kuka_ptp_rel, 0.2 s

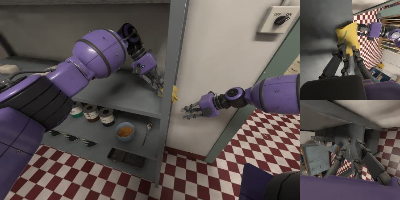R joints 137 127 -139 111 142 -18 -158, 518 -447 775, 62 36 -69, -60 -35 -72, 22. L joints 124 13 -55 48 -75 88 -154, 582 -308 949, -34 -46 -82, -50 -66 57, 14. Torso joints 295. Camera 213 -42 1231, 68 -38 -62, -48 -87 0

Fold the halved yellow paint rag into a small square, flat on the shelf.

R: PTP_REL {A1 0.09, A2 0.01, A3 -0.08, A4 -0.05, A5 0.07, A6 -0.04, A7 -0.09}
L: PTP_REL {A1 0.05, A2 -0.42, A3 -0.06, A4 0.23, A5 -0.06, A6 -0.18, A7 0.11}
L: GRIP(14.8)
